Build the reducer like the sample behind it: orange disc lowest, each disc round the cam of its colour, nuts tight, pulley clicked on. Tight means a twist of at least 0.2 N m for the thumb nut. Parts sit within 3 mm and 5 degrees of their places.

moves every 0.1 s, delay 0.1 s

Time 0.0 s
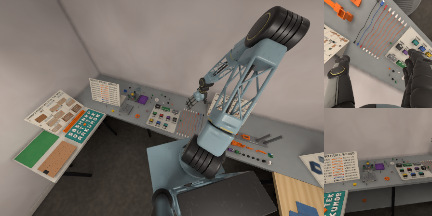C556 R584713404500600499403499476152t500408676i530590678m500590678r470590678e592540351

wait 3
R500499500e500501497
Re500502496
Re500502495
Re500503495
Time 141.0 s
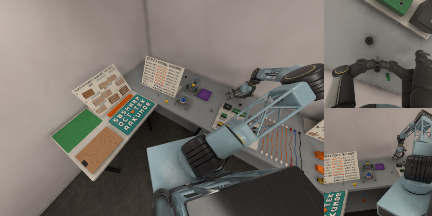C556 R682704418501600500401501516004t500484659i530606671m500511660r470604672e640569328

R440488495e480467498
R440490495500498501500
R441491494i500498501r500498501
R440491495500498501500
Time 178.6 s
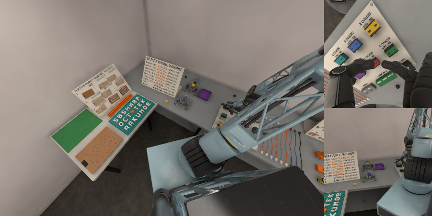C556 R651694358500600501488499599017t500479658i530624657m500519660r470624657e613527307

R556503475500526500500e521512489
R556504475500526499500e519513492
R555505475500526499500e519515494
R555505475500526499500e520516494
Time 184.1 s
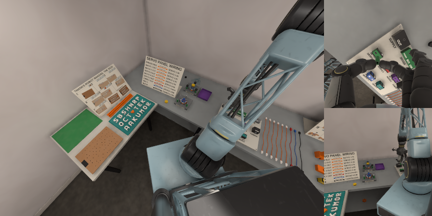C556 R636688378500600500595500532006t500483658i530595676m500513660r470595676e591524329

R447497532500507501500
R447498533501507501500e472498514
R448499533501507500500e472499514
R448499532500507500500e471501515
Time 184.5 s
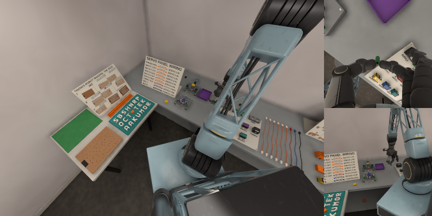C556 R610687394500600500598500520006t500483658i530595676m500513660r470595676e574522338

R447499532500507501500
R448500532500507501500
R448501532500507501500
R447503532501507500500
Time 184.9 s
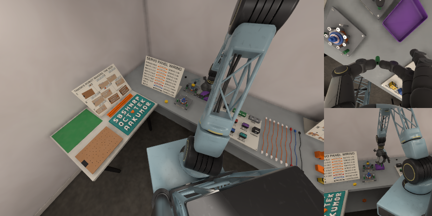C556 R587687408500600499600500509006t500483658i530595676m500513660r470595676e561524345

R448504532501506500500
R450506531500506501500
R458509527500506501500
R469512519501504500500
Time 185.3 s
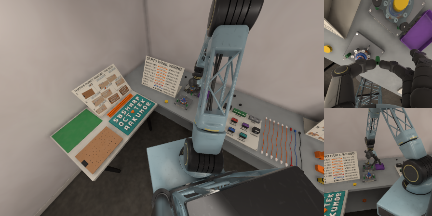C556 R566690422500600499600500499006t500483658i530595676m500513660r470595676e548529353

R482510510501502500500
R493505504
hold
hold
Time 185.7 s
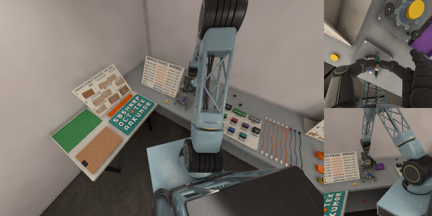C556 R561693425500600500600500497006t500483658i530595676m500513660r470595676e545531356

hold
hold
R501502499
R501503498
R501505497
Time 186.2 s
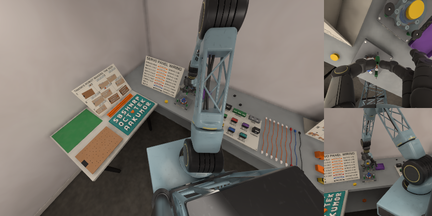C556 R561693424500600500600500497006t500483658i530595676m500513660r470595676e546531356

R500505497
R500505499
R500504500
R500503501
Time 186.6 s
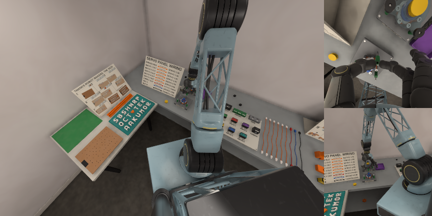C556 R561695423500600500600500497006t500483658i530595676m500513660r470595676e546532357

R500501500
hold
hold
R500506500
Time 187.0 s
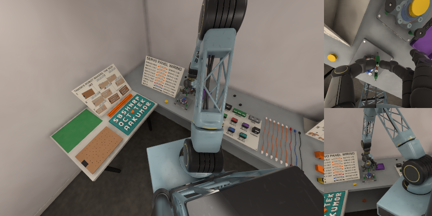C556 R561696423500600500600500497006t500483658i530595676m500513660r470595676e546532357

R500513500
R500517500
R500517500
R500516500
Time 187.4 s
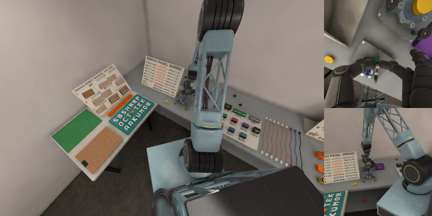C556 R561701424500600500600500497006t500483658i530595676m500513660r470595676e546536361

R500515499
R501509499
hold
hold
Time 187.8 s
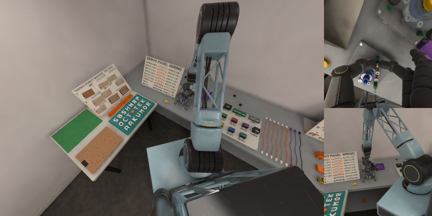C556 R561706424500600500600500497006t500483658i530595676m500513660r470595676e547538363

Rt500505497m500493497
Rt500502499m500498499
Rt500499500m500501500
hold
Rt500498500
R500500500m500502500
Rt500496500m500504500
Rt500494500i500510495m500507500r500510495
Rt500491500i500519489m500510500r500519489
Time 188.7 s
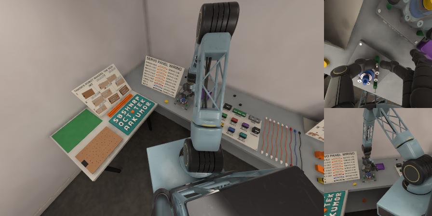C556 R561706423500600500600500497011t500481658i530595676m500515660r470595676e547538363

Rt500489501i500520488m500511500r500520488
Rt500489500i500518488m500512500r500518488
Rt500489501i500511492m500510500r500511492
Rt500493501i500507494m500507500r500507494
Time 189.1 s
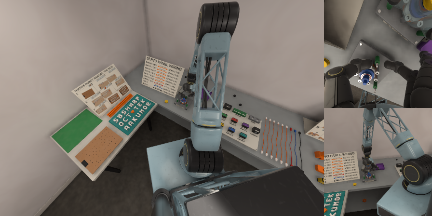C556 R561706423500600500600500497037t500469658i530619662m500529660r470619662e547538363

Rt500496500r500504496
Rt500499499i500503498
hold
R500498500
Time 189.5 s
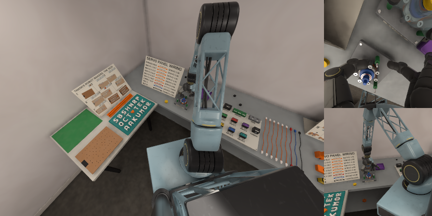C556 R561706423500600500600500497047t500464658i530624657m500534660r470624657e547538363

R500487500e501492493
R500476500e500486486
R503472501500498500500e500485484
R507475504500495500500e504488486
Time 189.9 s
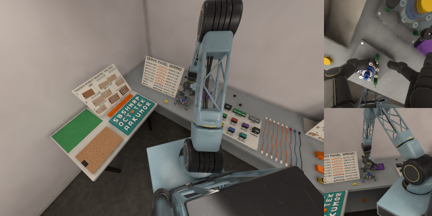C556 R561699424500600500600500498047t500464658i530625657m500534660r470624657e547533358

R517482511500486500500e515495494
R527489518499476500500e525503501
R535495524499470499500e532510507
R538499527500467500500
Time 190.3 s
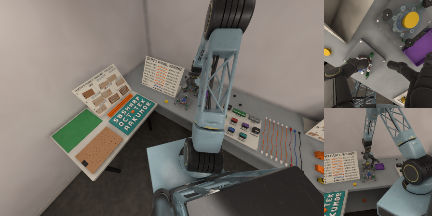C556 R568693428500600500598500519047t500464658i530624657m500534660r470624657e553533357

R537500529500466500500
R535502530500466500500
R530504533500466500500
R528505534501465500500
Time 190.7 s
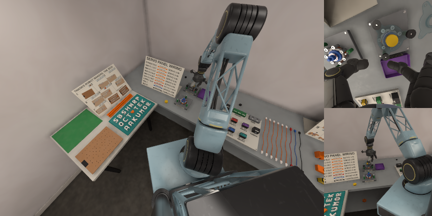C556 R586693442500600499571501570047t500464658i530624657m500534660r470624657e572543363

R525506536501465499500
R522506538501466499500
R517508541501466500500
R515509543501466500500
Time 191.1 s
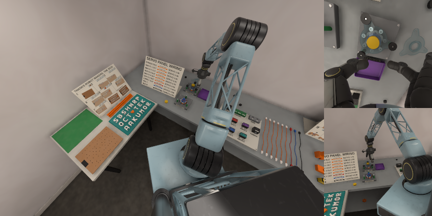C556 R595695457500600499532500595047t500464658i530624657m500534660r470624657e581552368

R512511545501466499500
R508512546501466499500
R506515545501466499500
R505517542501469500500
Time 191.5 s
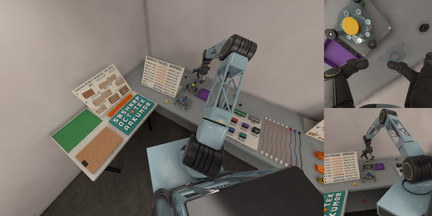C556 R601701478500600499473500596047t500464658i530624657m500534660r470624657e589577379

R502518533501477500500
R501517522501485499500
R500510510501493499500
R499503503
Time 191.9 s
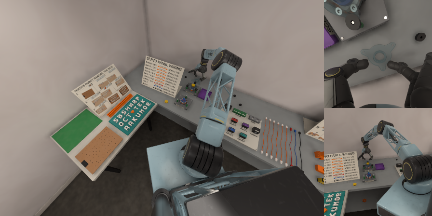C556 R602708491500600499444500583047t500464658i530624657m500534660r470624657e588593385

hold
hold
hold
R500500500
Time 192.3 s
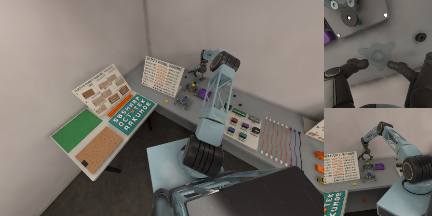C556 R602708491500600500444500583047t500464658i530624657m500534660r470624657e588593385

hold
hold
R499499500500491500500
R499499500500482500500
R499504501500474500500
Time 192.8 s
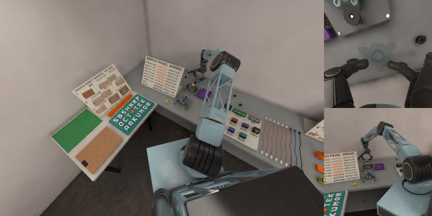C556 R602708491500600500434500575047t500464658i530624657m500534660r470624657e589593385

R499511501500470500500e508511499
R499515500500476500500e507512500
R500516500500486499500e504512501
R499512500500494499500e501508501
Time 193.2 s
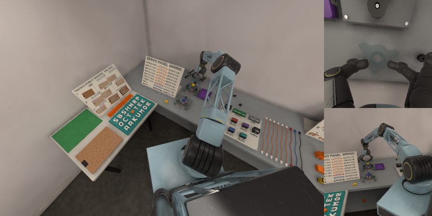C556 R601714492500600500412500547047t500464658i530624657m500534660r470624657e591598386

R500508500
R500503500
hold
hold
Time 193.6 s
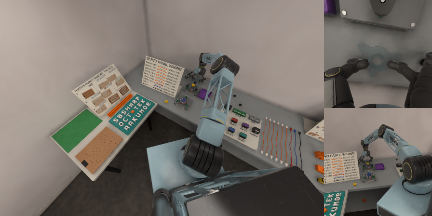C556 R601716491500600500411500546047t500464658i530624657m500534660r470624657e591600386

hold
Rt500502500m500496500
Rt500504500m500495500
Rm500495500
Rt500504500m500495500
Rt500501500m500499500
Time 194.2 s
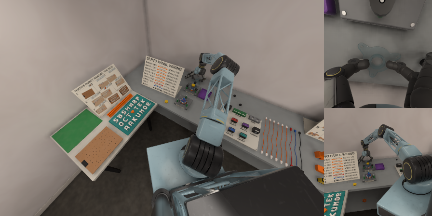C556 R601716491500600500411500546039t500467658i530624657m500529660r470624657e591599386

Rt500503500i500498502m500497499r500498502
Rt500505498i500494505m500493497r500495504
Rt500507498i500493506m500491496r500493506
R500492500i500492506r500492506
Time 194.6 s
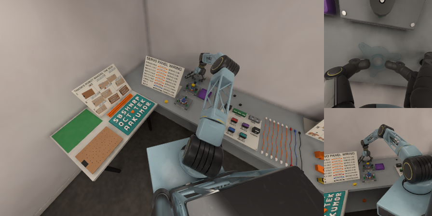C556 R601716491500600500411500546036t500468658i530620661m500528660r470620660e591599386

R500479500i500492506m500490496r500492506
R500466500t500507497i500492506r500492506
R499459499i500492505r500492505
R500461495i500492505r500492505
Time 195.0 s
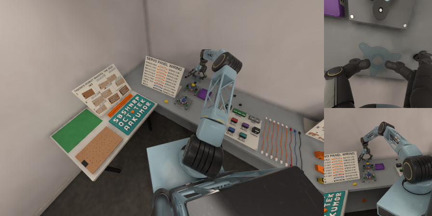C556 R602705492501600500411500546036t500469658i530611668m500528660r470612667e591594385

R503470487i500492505r500492505
R505480473500499501500i500492505r500492505
R507485460500498501500r500492504
R508486450i500497501r500492504
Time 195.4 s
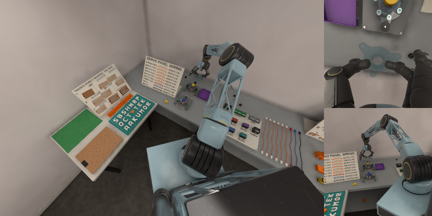C556 R603693481500600501411500545036t500469658i530601674m500528660r470600674e595574375

R507488444499498500500e517454464
R505491441499498500500i500499500e515457462
R501492441499498501500i500496501r500498501
R494493442499498501500
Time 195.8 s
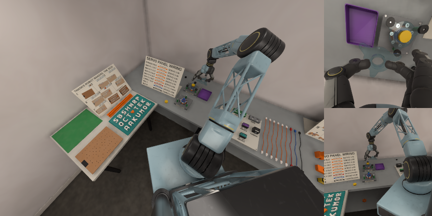C556 R605689456500600501409500542036t500469658i530598675m500528660r470595676e601554358

R486495443499497500500
R477497446
R467498451498498501500
R459499458498497501500
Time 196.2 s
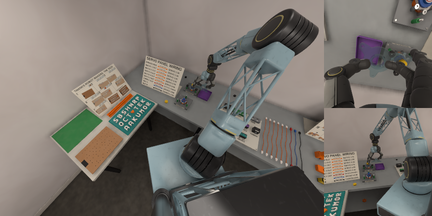C556 R596687432500600501408500539036t500469658i530595676m500528660r470595676e597539346

R453500465499497500500
R448502471499498500500
R445504476499498501500e478488499
R445506480499498501500e479492503
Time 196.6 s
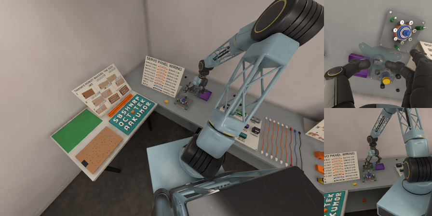C556 R574688419501600501407500536036t500469658i530595676m500528660r470595676e586531343

R447508482499498501500
R454511486
R467514490500499500500
R481512495500499500500
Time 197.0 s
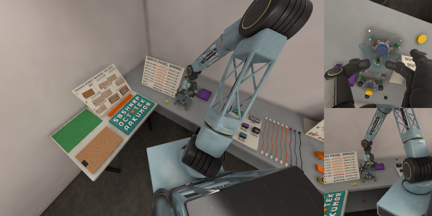C556 R554693412501600500406500534036t500469658i530595676m500528660r470595676e576529347

R493506498
hold
R500499500500500501500
hold
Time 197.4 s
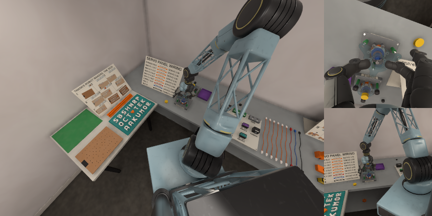C556 R552694412500600500406500533036t500469658i530595676m500528660r470595676e575530348

hold
R501500500
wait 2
R500505498500499500500
R500510496500498500500
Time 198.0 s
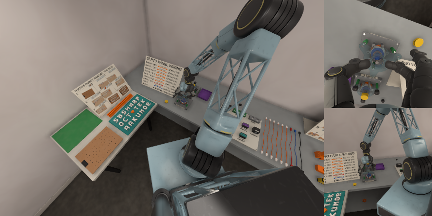C556 R553695412500600500406500533036t500469658i530595676m500528660r470595676e576531349

R501510498
R501507501
R500505501
R500504500
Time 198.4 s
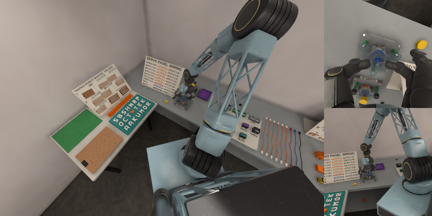C556 R553699411500600500405500532036t500469658i530595676m500528660r470595676e576533351

hold
hold
hold
R500506500
R500511500
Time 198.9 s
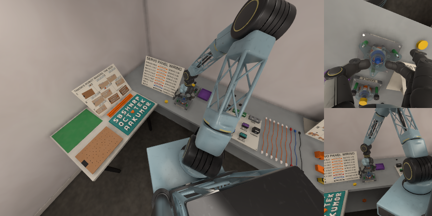C556 R553700411500600500405500532036t500469658i530595676m500528660r470595676e575533352

R500509500
hold
hold
hold
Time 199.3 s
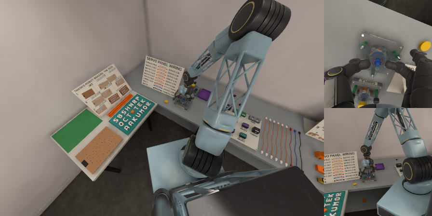C556 R553702411500600500405500532036t500469658i530595676m500528660r470595676e575535353

Rt500504499m500495499
Rt500501500m500499500
Rt500499500m500501500
hold
Rt500498500m500502500
Rt500498500i500502499m500502500r500502499
Rt500497500i500505498m500503500r500505497
Rt500498500i500514492m500502500r500516491
Rt500499500i500517490r500517490
Ri500516490r500516490
